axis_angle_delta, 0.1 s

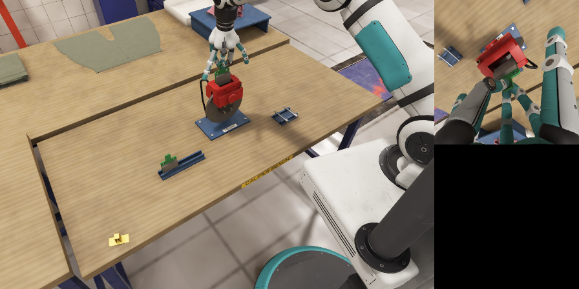R 730 209 292, 7 3 -100, 96 27 8, 1, tips 0 -6 145, 100 -33 140, 5 8 148, -6 8 148, -90 -29 145. Base. Camera -167 521 892, 64 -20 -74, -32 -95 -2

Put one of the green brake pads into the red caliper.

position: 0.0 0.0 -0.3; rotation: 0.24 -0.97 0.00 1.7; gripper: 1.4; thumb: 0.0 2.4 -1.9; index: 0.0 0.0 0.0; middle: -1.4 -1.9 -1.5; ring: 1.4 -2.0 -1.6; little: 0.0 0.0 0.0
